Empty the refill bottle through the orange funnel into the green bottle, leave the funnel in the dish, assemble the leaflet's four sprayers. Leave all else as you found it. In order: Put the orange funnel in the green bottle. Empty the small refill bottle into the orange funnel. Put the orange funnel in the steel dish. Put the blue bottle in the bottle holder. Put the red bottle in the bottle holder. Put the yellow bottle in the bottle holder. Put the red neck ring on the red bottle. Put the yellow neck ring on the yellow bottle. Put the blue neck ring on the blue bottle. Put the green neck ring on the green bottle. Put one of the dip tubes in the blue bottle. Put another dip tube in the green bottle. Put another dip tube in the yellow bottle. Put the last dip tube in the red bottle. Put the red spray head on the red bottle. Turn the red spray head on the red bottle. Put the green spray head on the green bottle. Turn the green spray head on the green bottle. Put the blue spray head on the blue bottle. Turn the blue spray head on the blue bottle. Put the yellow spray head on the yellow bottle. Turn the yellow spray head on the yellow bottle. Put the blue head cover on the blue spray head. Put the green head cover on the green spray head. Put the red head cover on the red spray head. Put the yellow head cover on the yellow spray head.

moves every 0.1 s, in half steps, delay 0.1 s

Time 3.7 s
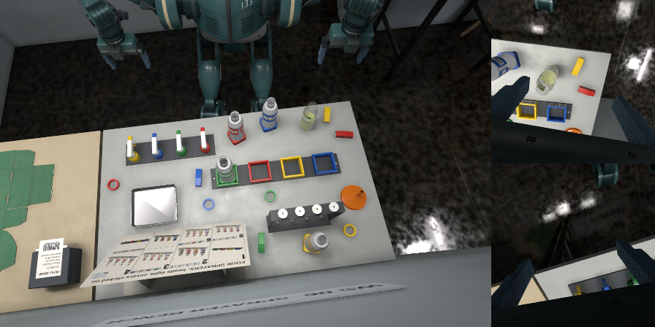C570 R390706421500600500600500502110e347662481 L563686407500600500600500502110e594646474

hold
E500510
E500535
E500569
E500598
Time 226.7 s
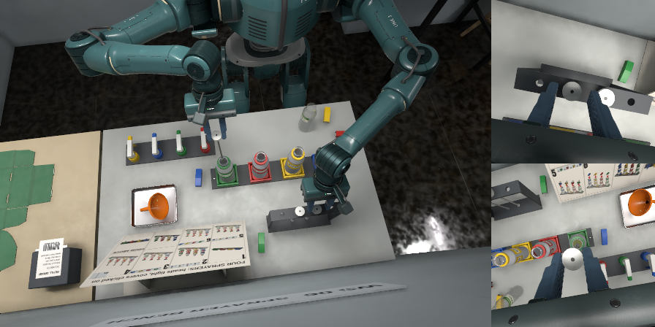C570 R472668334504595470401500487025e401635373 L542704295504595470401500487040e590642366

R498520500 L500506500
R498522500 L502506498
R500528498 L502508498
R500532498 L502508498
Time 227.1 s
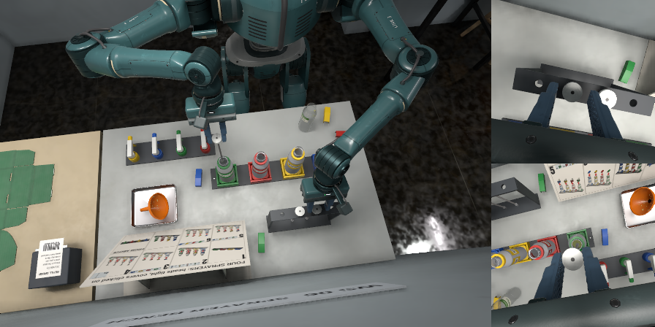C570 R472672334504595470401500487025e400636373 L542706295504595470401500487040e590642366

R500536500 L500508500
R500538500 L498506500500500498503
R500544500e496510503 L498506500
R500548500 L500506500500500500495
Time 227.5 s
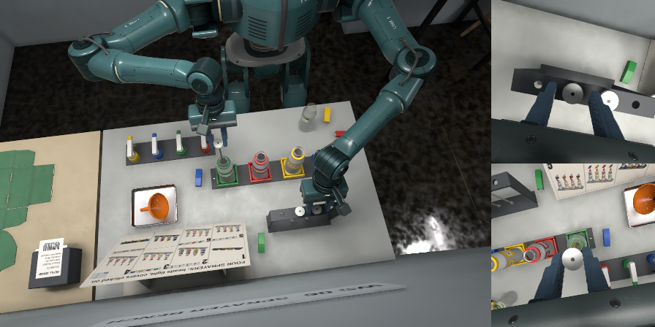C570 R472680334504595470401500488025e399640373 L542707295504595470401501487043e590643366

R500548502 L502506500
R498546502 L502506500
R500546500 L500508500
R500548500 L500508500
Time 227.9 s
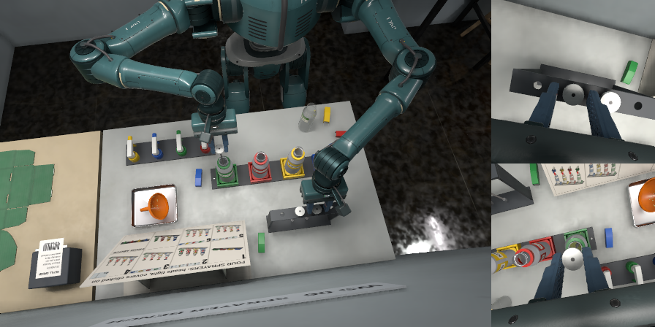C570 R472690334504595470401500488025e399643374 L542708295504595470401500487038e590644366

R500550502 L500506500
R500548500 L500504502
R500544500 L500504502
R500538500 L500504500
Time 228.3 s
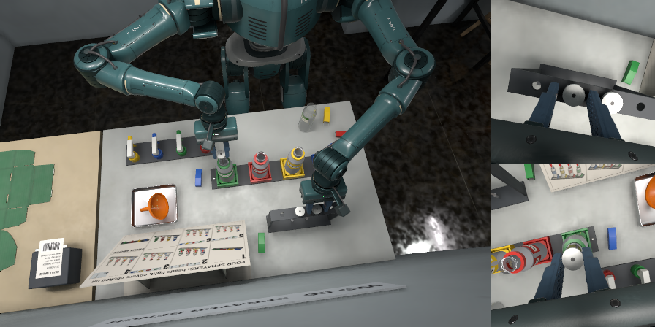C570 R472701334504595470401500487025e398647374 L542710295504595470401500487038e590645366

R502526500
R502516500
hold
hold
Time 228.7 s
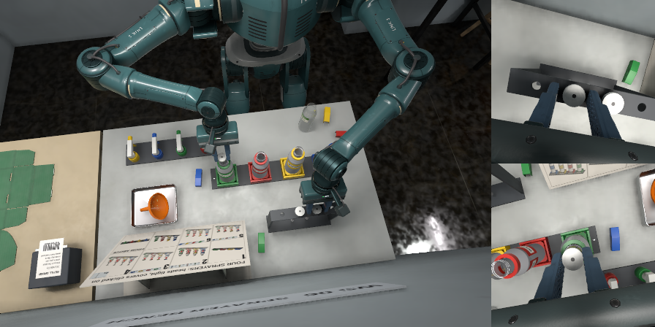C570 R472706334504595470401500488025e399650373 L542710295504595470401500487038e590645366

R500500500
hold
hold
hold
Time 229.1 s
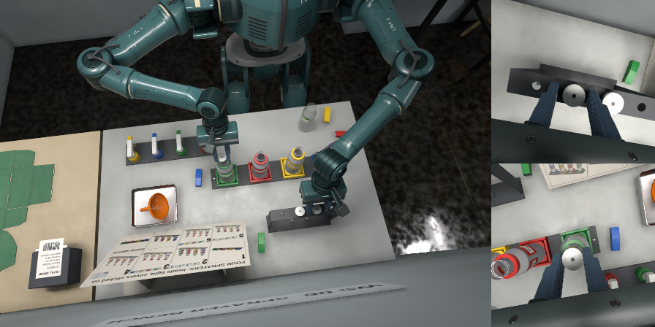C570 R472706334504595470401500487025e399650373 L542710295504595470401500487038e590645366

R500502500
R502504500
R502506500
R500506500
